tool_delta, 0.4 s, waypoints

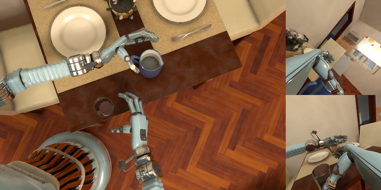R -86 1027 62, -75 61 26, 24 -12 96, 108, tips 16 23 126, 25 156 127, 7 156 127, -12 156 122, -28 155 103. L 12 972 271, 85 17 -50, -52 4 -86, 108, tips 16 -23 126, 25 -155 127, 7 -155 127, -11 -156 122, -28 -156 103. Camera 1148, 0 99 12, 100 0 0

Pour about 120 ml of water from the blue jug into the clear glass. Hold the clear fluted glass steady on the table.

R497502530499500500500t500499500i500500500m500500500r500500500 L451502509m500500500
